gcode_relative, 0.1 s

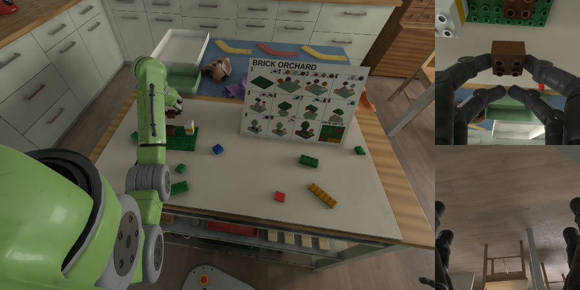R 306 -527 824, 3 -21 -98, 99 12 0, 126, tips 18 -74 147, 18 74 147, -18 74 147, -18 -74 147. L 582 444 972, 39 15 -91, -36 93 0, 27, tips 18 21 146, 18 -21 147, -18 -9 142, -18 9 143. Base. Head 24 52. Camera 101 30 1512, 56 25 -79, 40 -92 0

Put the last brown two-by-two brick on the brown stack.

T2 G91 G1 X-10.2 Y-1.6 Z-5.5 A0.1 B0.1 C-0.9 S12.0
